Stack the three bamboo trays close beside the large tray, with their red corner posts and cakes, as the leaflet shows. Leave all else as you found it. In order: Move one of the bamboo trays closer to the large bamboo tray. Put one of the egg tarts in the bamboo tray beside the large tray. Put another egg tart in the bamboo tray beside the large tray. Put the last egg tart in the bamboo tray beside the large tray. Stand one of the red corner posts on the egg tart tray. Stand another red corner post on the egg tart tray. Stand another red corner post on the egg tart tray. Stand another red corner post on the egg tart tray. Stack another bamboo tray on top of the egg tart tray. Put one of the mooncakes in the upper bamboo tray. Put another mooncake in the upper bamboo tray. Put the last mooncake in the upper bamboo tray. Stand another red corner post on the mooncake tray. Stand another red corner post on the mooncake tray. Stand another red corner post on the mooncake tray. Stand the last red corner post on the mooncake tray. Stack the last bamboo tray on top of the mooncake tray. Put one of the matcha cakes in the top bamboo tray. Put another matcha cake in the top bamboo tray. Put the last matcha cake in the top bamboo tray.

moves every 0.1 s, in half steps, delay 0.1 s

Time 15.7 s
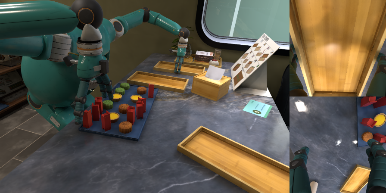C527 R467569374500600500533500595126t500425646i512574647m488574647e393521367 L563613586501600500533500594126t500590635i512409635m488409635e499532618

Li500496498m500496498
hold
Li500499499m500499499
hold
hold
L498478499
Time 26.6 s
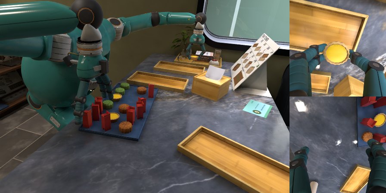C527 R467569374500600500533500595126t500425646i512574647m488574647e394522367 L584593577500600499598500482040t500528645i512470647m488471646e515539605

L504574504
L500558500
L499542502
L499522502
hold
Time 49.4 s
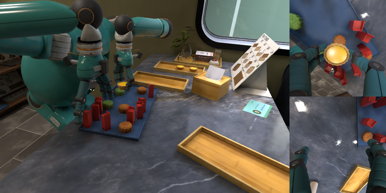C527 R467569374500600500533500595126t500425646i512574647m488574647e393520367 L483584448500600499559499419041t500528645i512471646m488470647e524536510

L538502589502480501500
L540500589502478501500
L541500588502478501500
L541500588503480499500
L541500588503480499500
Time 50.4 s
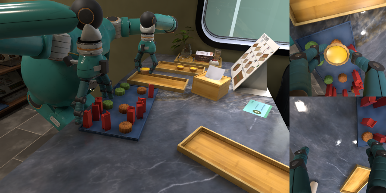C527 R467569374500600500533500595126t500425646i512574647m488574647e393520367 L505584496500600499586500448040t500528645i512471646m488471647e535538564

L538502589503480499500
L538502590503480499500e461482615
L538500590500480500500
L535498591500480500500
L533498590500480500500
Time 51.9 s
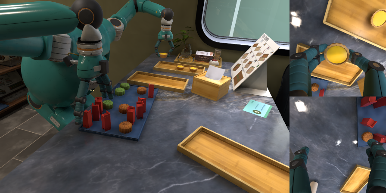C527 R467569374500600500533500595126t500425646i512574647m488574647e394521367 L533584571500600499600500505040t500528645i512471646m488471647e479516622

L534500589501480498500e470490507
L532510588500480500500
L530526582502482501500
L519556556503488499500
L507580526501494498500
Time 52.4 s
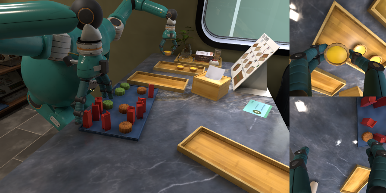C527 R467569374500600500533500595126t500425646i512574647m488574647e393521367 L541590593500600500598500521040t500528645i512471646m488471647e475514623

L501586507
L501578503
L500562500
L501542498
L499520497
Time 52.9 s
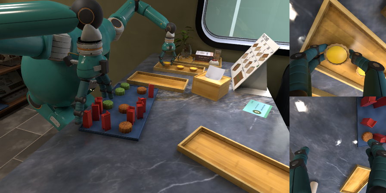C527 R467569374500600500533500595126t500425646i512574647m488574647e393521367 L541609594500600500597500522040t500528645i512471646m488471647e481517623

L498506499
hold
hold
Lt500496500i500503500m500505499
Lt500499500i500501500m500502500
Lt500501500i500499500m500499500
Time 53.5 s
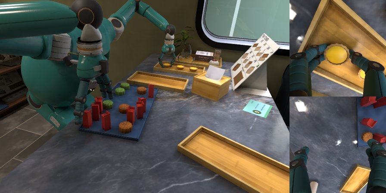C527 R467569374500600500533500595126t500425646i512574647m488574647e393521367 L541610594500600500597500522040t500529645i512471646m488471647e481517623

Lt500502500i500498500m500498500
Lt500503500i500496500m500496500
Lt500504500i500495500m500495500
Lt500510500i500491500m500491500
Lm500493500
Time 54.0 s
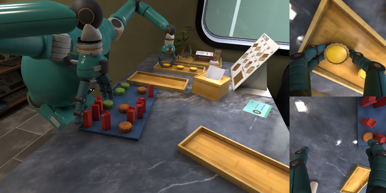C527 R467569374500600500533500595126t500425646i512574647m488574647e393521367 L541610594500600500597500522049t500533646i512467646m488466647e481517623

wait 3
Li500499500
hold
hold
L500478500
L502452501e482496504
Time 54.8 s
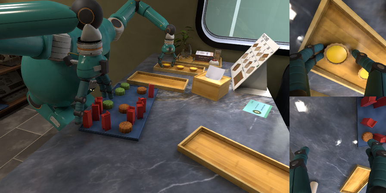C527 R467569374500600500533500595126t500425646i512574647m488574647e393521367 L541609594500600500597500522063t500541646i512460646m488461647e480517623

L503426499
L503414495
L496414478
L487426453500502500500t500499500i500501500m500501500
L481454430500504500500
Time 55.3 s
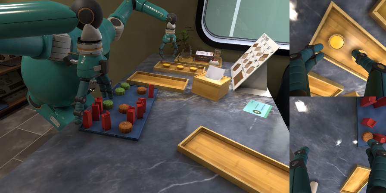C527 R467569374500600500533500595126t500425646i512574647m488574647e393521367 L541589590501600500598499522063t500541646i512460646m488461647e475514623

L478482413499506502500
L476496405t500496500i500503500m500503500
L475500403499504502500t500498500
L474500404500504500500t500496500i500503500
L473500406500504500500t500499500m500502500
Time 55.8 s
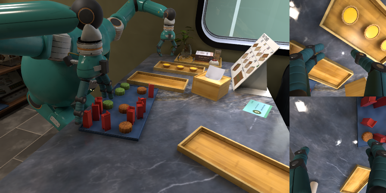C527 R467569374500600500533500595126t500425646i512574647m488574647e394521367 L534584566500600500598500518058t500538646i512463647m488463647e486519621

L473500406500506500500t500496500i500502500m500503500
L474500404t500499500i500501500m500501500
L477502403499504502500t500496500i500503500m500503500e586542453
L478502404499504502500t500499500i500501500m500501500
L476500405500506500500i500502500
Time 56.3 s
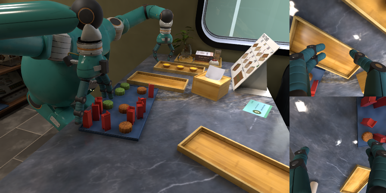C527 R467569374500600500533500595126t500425646i512574647m488574647e394522367 L528585540500600500599500514052t500534646i512465647m488465647e509530610

L472502408t500499500i500501500m500501500
L475502407497504501500t500499500i500502500
L476504405497504501500i500501500
L474504404500504500500t500496499i500503499m500503499
L474502404500506500500t500498500i500503500m500503500
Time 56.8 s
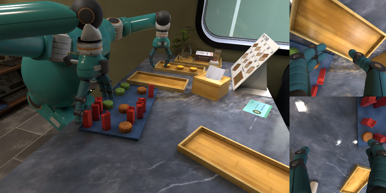C527 R467569374500600500533500595126t500425646i512574647m488574647e394522367 L521585515500600500600500510049t500533646i512467647m488466647e528538585

L474500404t500496500m500503500
L473500406500504500500t500499500i500502500m500502500
L474500404500506500500t500497500i500502500m500502500
L476500405t500499500i500500501m500501500
L478502415498504499500t500501500i500501500m500501500
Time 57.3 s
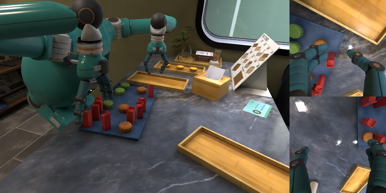C527 R467569374500600500533500595126t500425646i512574647m488574647e394522367 L514585488500600501600500505042t500529645i512470646m488470647e536540555

L481508430
L489522459t500501500
L496532485
L501522498
L501506503
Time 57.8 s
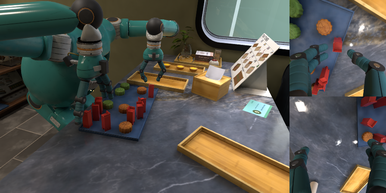C527 R467569374500600500533500595126t500425646i512574647m488574647e394522367 L511590476500600500600500504042t500530645i512471646m488470647e536543545

hold
L500500500
L500504500500502500500
L499520502
L499536502500502500500
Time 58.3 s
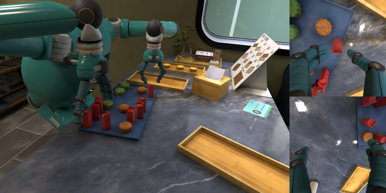C527 R467569374500600500533500595126t500425646i512574647m488574647e394522367 L511591476500600500600500503042t500530645i512471646m488470647e536544546

L499544502
L499540502
L499526502
hold
hold
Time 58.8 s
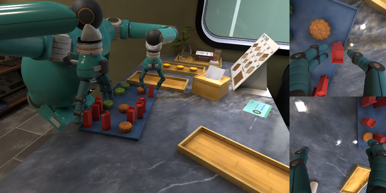C527 R467569374500600500533500595126t500425646i512574647m488574647e394522367 L511600477500600500600500502042t500530645i512471646m488470647e536549546

Lt500496500i500504500m500504500
Lt500488500i500512500m500512500
Lt500488500m500512500
Lt500488500i500512500m500512500
Lt500497499i500502499m500502499
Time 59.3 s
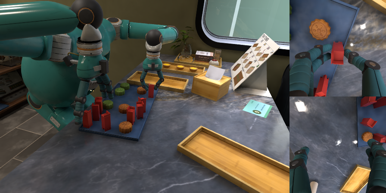C527 R467569374500600500533500595126t500425646i512574647m488574647e394522367 L511600477500600500600500502022t500520646i512481647m488481647e536549546

Lt500493497i500505498m500505498
Lt500487494i500509496m500510496
Lt500485494i500512496m500512496
Lt500485494i500512496m500513496
Lm500512496
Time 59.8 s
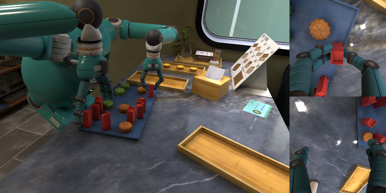C527 R467569374500600500533500595126t500425646i512574647m488574647e394522367 L511600477500600500600500502019t500518645i512481646m488482646e536549546

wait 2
L499478502
L499454506500502500500e500468504
L502442523500504500500
L504444547500504500500
L507466571499506502500
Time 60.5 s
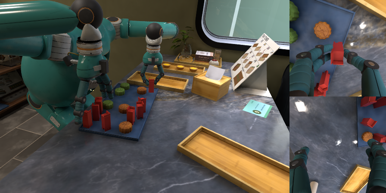C527 R467569374500600500533500595126t500425646i512574647m488574647e393521367 L511591480500600500600500501019t500518645i512481646m488482646e536542551

L508488587499510502500
L509500594502510501500
L509502594502510501500
L509504594502510501500
L508504596502510501500
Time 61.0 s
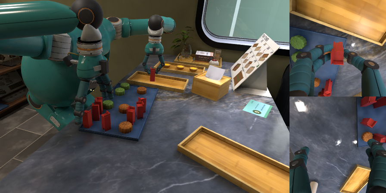C527 R467569374500600500533500595126t500425646i512574647m488574647e393521367 L513588504500600499600500492019t500518645i512482646m488482646e531541579

L506500595502508501500e449474606
L506498595502508501500
L506498595502510501500
L507498593502510501500
L507498593500510500500
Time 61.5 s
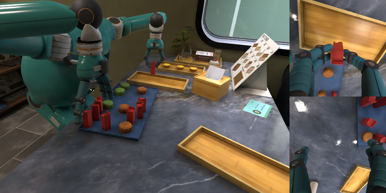C527 R467569374500600500533500595126t500425646i512574647m488574647e393521367 L515588530499600500599501483019t500518645i512482646m488482646e513533607

L508498591500510500500
L511498595502510501500
L514500597502510501500
L513500598502510501500e388446531
L513498596500510500500
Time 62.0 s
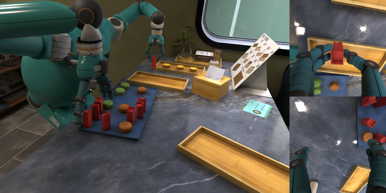C527 R467569374500600500533500595126t500425646i512574647m488574647e393521367 L517588556499600501597501474019t500518645i512482646m488482646e482517622

L511498595500510500500
L510500592502510501500
L508514578502508501500e449486504
L506530559500506500500
L503538530
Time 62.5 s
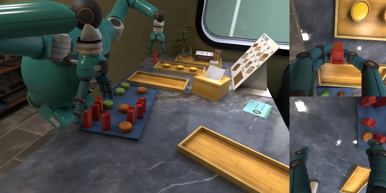C527 R467569374500600500533500595126t500425646i512574647m488574647e393521367 L520590579498600501594502467019t500518645i512482646m488482646e464510623

L500534509
L500520500
L500508500
hold
hold
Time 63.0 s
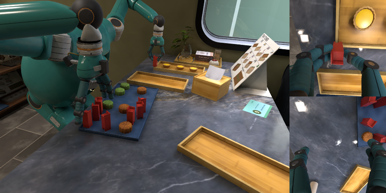C527 R467569374500600500533500595126t500425646i512574647m488574647e394521367 L520596582498600501594502466019t500518645i512482646m488482646e465510623

L498504499
L498508499
L498510499
L500512500500502500500
L500510500
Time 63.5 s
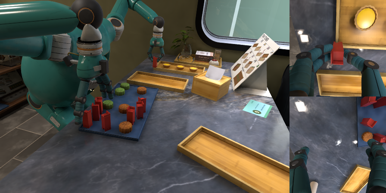C527 R467569374500600500533500595126t500425646i512574647m488574647e394521367 L520597582498600501594502466019t500518645i512482646m488482646e466510623

L500508500
L500508500
L500506500
L500504500
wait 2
L498506499t500478490i500518493m500518493
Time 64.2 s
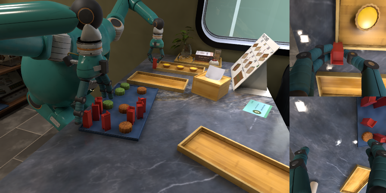C527 R467569374500600500533500595126t500425646i512574647m488574647e394521367 L520600582499600501594502465018t500517644i512482646m488482646e467510623

L498508499t500472486i500523490m500523490
L500510500t500472485
L500510500i500523490m500523490
L498510499
hold
hold
L498506499
L498500499
L500496500
L500492500
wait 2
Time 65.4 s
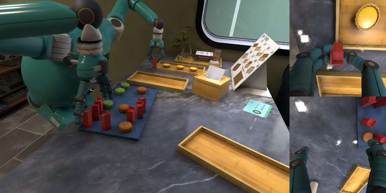C527 R467569374500600500533500595126t500425646i512574647m488574647e394521367 L520599582498600501594502465018t500517644i512482646m488482646e466510623

hold
L500502500t500475487i500522491m500522491
L500504500t500478490i500519493m500519493
L498504499t500480492i500517494m500517494
L500504500t500482493i500516494m500516494
L500504500t500483493i500515495m500515494
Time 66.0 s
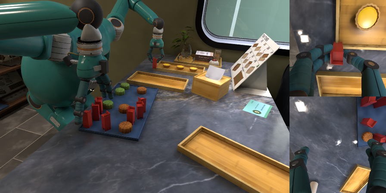C527 R467569374500600500533500595126t500425646i512574647m488574647e394521367 L519599582498600501594502465018t500517645i512482646m488482646e467510623

L500502500t500484493i500514495m500514495
Lt500484494
Lt500485494i500513495m500513495
Lt500489496i500510497m500510497
Lt500496499i500503499m500503499
Lt500501500i500499500m500499500
Lt500502500i500498500m500498500
Lt500503500i500497500m500497500
Lt500504500i500496500m500496500
Lt500509500i500492500m500492500
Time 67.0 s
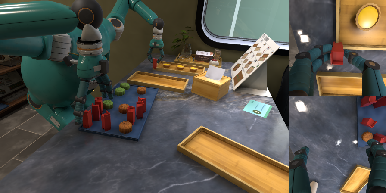C527 R467569374500600500533500595126t500425646i512574647m488574647e394521367 L519600582498600501594502465025t500521645i512479646m488479646e467510623

hold
hold
Lm500497500
hold
hold
L500476500
